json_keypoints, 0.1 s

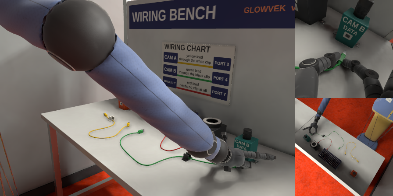R 831 -767 25, 83 12 -55, 32 -90 29, 63, tips 0 -20 177, 15 126 155, -15 6 173. Base. Camera 36 -1150 518, 63 73 -28, 76 -65 1
{"arm": {"points": [731.6, -782.1, 90.8, 817.5, -729.6, 13.3, 844.5, -804.7, 37.2], "thumb": [0.0, -19.6, 176.5], "index": [15.2, 126.5, 155.0], "middle": [-15.2, 5.9, 172.6]}, "base": [0.0, 0.0, 0.000]}

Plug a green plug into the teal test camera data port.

{"arm": {"points": [731.6, -782.6, 90.6, 819.9, -737.0, 15.3, 842.1, -798.5, 34.9], "thumb": [0.0, -5.0, 170.8], "index": [15.2, 127.2, 155.2], "middle": [-15.2, -8.9, 164.3]}, "base": [0.1, -0.2, 0.000]}
